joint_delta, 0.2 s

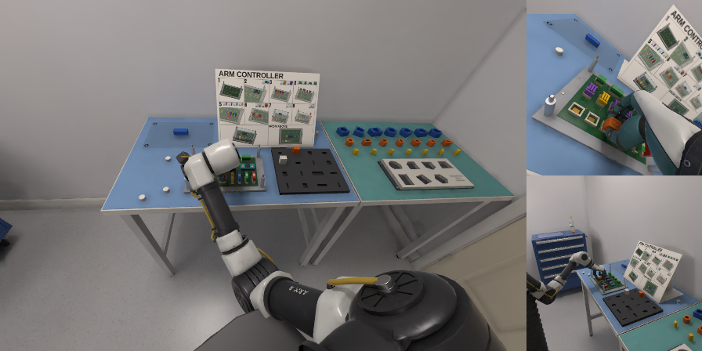R joints 34 -5 98 -23 -87 25, 584 -255 43, 5 -1 -100, 86 -50 5, 14, tips 14 32 124, 23 61 125, 5 61 125, -10 43 56, -22 42 51. Torso joints 221. Base. Head -36 40. Camera 133 -51 574, 52 -45 -73, -58 -81 9

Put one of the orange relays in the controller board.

R496501495502507502486t505533485i499485494m500484492r500499500l501500501 B500500500
